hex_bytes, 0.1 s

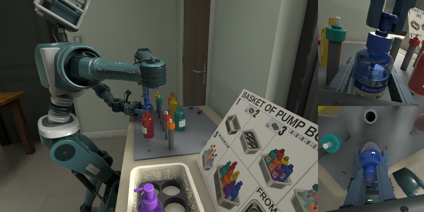R -77 269 904, 0 100 0, -19 0 -98, 19. L -70 344 901, 91 0 -42, -42 0 -91, 52. Base. Camera 1241, -1 34 94, 100 4 0

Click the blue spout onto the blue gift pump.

80080280B800800800FFF8008008008008008009B9800800800
